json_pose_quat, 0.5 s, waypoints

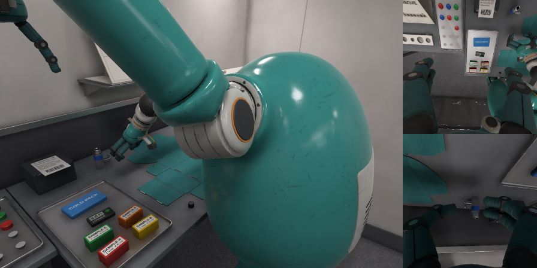R 462 115 85, 57 10 -82, -21 98 -3, 44, tips 0 -31 130, 12 30 130, -12 30 131. L 395 378 398, 1 1 -100, 0 -100 -1, 126, tips 0 75 145, 12 -74 147, -12 -74 147. Base. Camera -204 531 461, 57 -73 -38, -78 -62 0
{"right": {"position": [0.462, 0.115, 0.085], "rotation": [0.302, -0.104, 0.948, 0.019], "gripper": 0.044, "thumb": [0.000, -0.031, 0.130], "index": [0.012, 0.030, 0.130], "middle": [-0.012, 0.030, 0.131]}, "left": {"position": [0.395, 0.378, 0.398], "rotation": [0.003, -1.000, 0.000, -0.003], "gripper": 0.126, "thumb": [0.000, 0.075, 0.145], "index": [0.012, -0.074, 0.147], "middle": [-0.012, -0.074, 0.147]}, "base": [0.000, 0.000, 0.000]}

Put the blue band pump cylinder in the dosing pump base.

{"right": {"position": [0.553, 0.151, 0.058], "rotation": [0.300, -0.086, 0.950, 0.017], "thumb": [0.000, -0.031, 0.129], "middle": [-0.012, 0.030, 0.130]}}
